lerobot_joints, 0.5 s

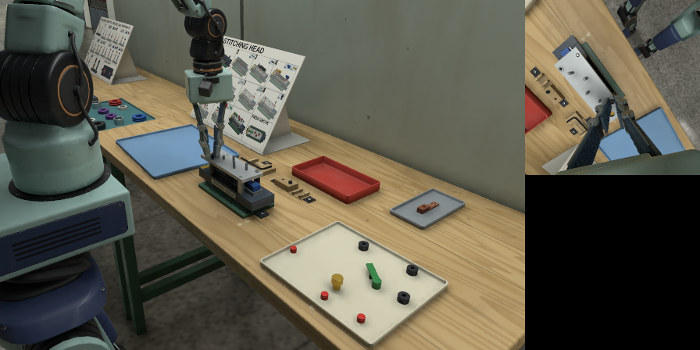R joints -39 24 -20 125 14 34 119, 392 140 110, 0 0 -100, -94 35 0, 14. Torso joints 430. Base. Camera -107 -693 522, 55 71 -45, 79 -61 1
{"j1.pos": -38.8, "j2.pos": 23.6, "j3.pos": -20.1, "j4.pos": 124.6, "j5.pos": 14.1, "j6.pos": 33.7, "j7.pos": 119.0, "grip.pos": 10, "t1.pos": 430.1, "forward.pos": 0.0, "left.pos": 0.0, "turn_left.pos": 0.0}

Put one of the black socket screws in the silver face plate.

{"j1.pos": -26.5, "j2.pos": 22.9, "j3.pos": -6.0, "j4.pos": 124.6, "j5.pos": 4.5, "j6.pos": 32.6, "j7.pos": 70.7, "grip.pos": 10, "t1.pos": 429.9, "forward.pos": -0.1, "left.pos": -0.1, "turn_left.pos": 0.0}
